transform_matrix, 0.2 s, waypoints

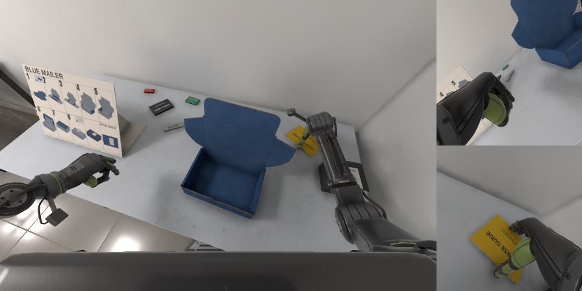R 548 -391 818, -1 -2 -100, 73 -68 1, 96, tips 15 -11 123, 21 102 125, 4 104 125, -13 105 121, -27 100 105. L 333 337 917, 30 -18 -94, -80 49 -34, 0, tips 21 -44 80, 17 -48 124, 6 -44 75, -10 -40 67, -22 -39 60. Base. Head 0 55. Camera 93 1 1418, 57 0 -82, 0 -100 0
right matrix: 0.679 0.734 -0.011 0.548 0.734 -0.679 -0.022 -0.391 -0.024 0.007 -1.000 0.818; gripper: 0.096; thumb: 0.015 -0.011 0.123; index: 0.021 0.102 0.125; middle: 0.004 0.104 0.125; ring: -0.013 0.105 0.121; little: -0.027 0.100 0.105
left matrix: -0.520 -0.802 0.295 0.333 -0.854 0.489 -0.177 0.337 -0.002 -0.344 -0.939 0.917; gripper: 0.000; thumb: 0.021 -0.044 0.080; index: 0.017 -0.048 0.124; middle: 0.006 -0.044 0.075; ring: -0.010 -0.040 0.067; little: -0.022 -0.039 0.060
base: 0.000 0.000 0.000
head: 0.000 0.961

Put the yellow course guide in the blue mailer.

right matrix: 0.634 0.773 -0.005 0.545 0.773 -0.634 -0.019 -0.385 -0.018 0.008 -1.000 0.817; thumb: 0.015 -0.011 0.124; index: 0.021 0.104 0.125; ring: -0.012 0.105 0.121; little: -0.028 0.103 0.103
left matrix: -0.515 -0.803 0.298 0.333 -0.857 0.483 -0.181 0.337 0.001 -0.349 -0.937 0.917; thumb: 0.021 -0.044 0.081; little: -0.022 -0.038 0.060
base: 0.000 0.001 0.000
